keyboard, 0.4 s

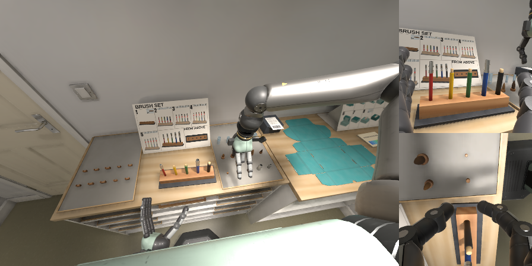R 169 532 332, -1 100 -1, 15 -1 -99, 28, tips 0 -23 145, 23 103 129, 0 22 147, -23 103 129. L -124 537 122, 19 -31 93, 98 0 -20, 126, tips 0 76 145, 23 -74 147, 0 -74 147, -23 -74 147. Base. Head -8 48. Camera 700, 0 74 67, 100 0 0

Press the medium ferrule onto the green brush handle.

R> d66 f50 w6
